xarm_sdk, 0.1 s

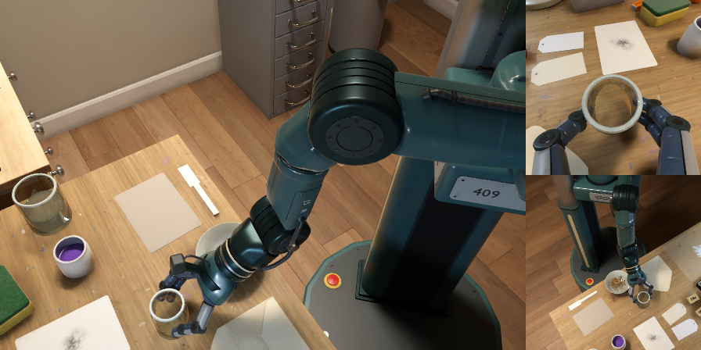R 317 -440 789, 41 -62 -67, -83 -55 0, 45, tips 0 -30 122, 10 29 123, -10 29 123. Camera 593 -241 1494, -62 -14 -77, -21 98 0
arm.set_servo_cartesian([317.2, -440.3, 788.7, 179.7, -48.2, -56.3])
arm.set_gripper_position(359)
arm.move_thumb(0.0, -30.4, 121.7)
arm.move_index(9.7, 28.6, 123.1)
arm.move_middle(-9.7, 28.9, 123.1)

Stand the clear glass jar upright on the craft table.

arm.set_servo_cartesian([317.6, -440.5, 788.2, 180.0, -48.1, -56.7])
arm.set_gripper_position(400)
arm.move_thumb(0.0, -33.9, 121.8)
arm.move_index(9.7, 31.6, 123.1)
arm.move_middle(-9.7, 31.9, 123.1)
